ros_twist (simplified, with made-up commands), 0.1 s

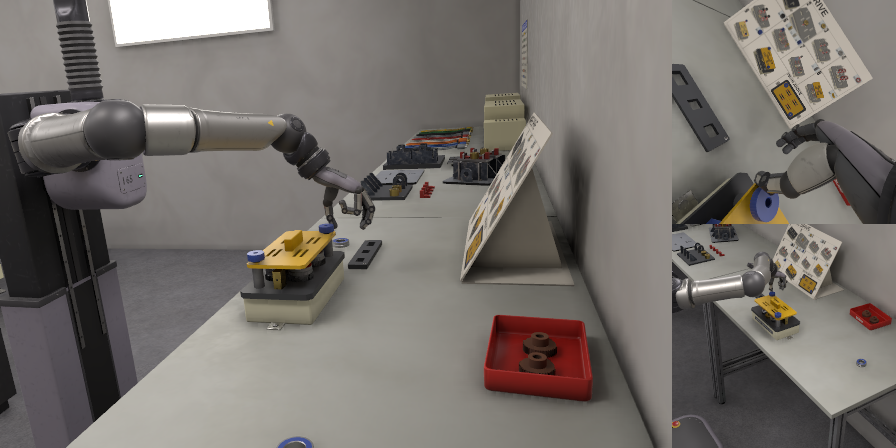R 588 -17 113, 0 0 -100, 98 21 0, 41, tips 19 13 104, 20 67 106, 6 66 105, -8 33 55. Base. Camera 855 -995 380, -28 93 -25, 96 27 -8

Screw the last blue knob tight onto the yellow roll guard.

twist: {linear: {x: -0.007, y: -0.048, z: 0.000}, angular: {x: 0.00, y: 0.00, z: 0.00}}
gripper: {position: 0.038}
thumb: {thumb_x: -0.011, thumb_y: 0.002, thumb_z: -0.001}
index: {index_x: 0.000, index_y: 0.000, index_z: 0.000}
middle: {middle_x: 0.000, middle_y: 0.000, middle_z: 0.000}
ring: {ring_x: 0.000, ring_y: 0.000, ring_z: 0.000}
cmd_vel: {linear: {x: 0.000, y: 0.000}, angular: {z: 0.00}}
